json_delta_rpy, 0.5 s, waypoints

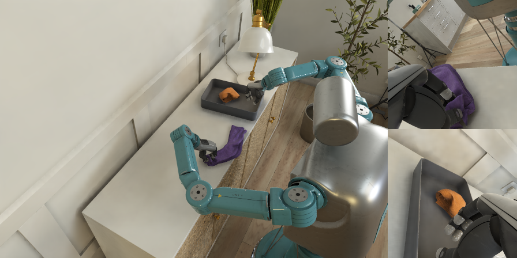R 547 -260 108, 0 1 -100, 95 -30 0, 23, tips 15 28 124, 21 66 126, 4 66 125. L 532 108 16, -2 -5 -100, 48 88 -5, 0, tips 15 -44 121, 20 -57 125, 3 -53 123. Base. Camera 55 787 1063, 44 -54 -72, -77 -63 0

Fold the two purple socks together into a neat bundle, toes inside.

{"right": {"position": {"x": 0.7, "y": 0.0, "z": -0.2}, "thumb": {"thumb_x": 0.0, "thumb_y": -0.4, "thumb_z": 0.6}, "index": {"index_x": 0.0, "index_y": 0.2, "index_z": 0.0}, "middle": {"middle_x": 0.0, "middle_y": 0.2, "middle_z": 0.1}}, "left": {"position": {"x": -4.1, "y": -31.8, "z": 44.1}, "rotation": {"roll": 4.7, "pitch": -2.1, "yaw": 7.5}, "thumb": {"thumb_x": 4.4, "thumb_y": -27.5, "thumb_z": -14.8}, "index": {"index_x": 0.1, "index_y": 24.5, "index_z": -11.5}, "middle": {"middle_x": 0.8, "middle_y": 9.2, "middle_z": -3.9}}}
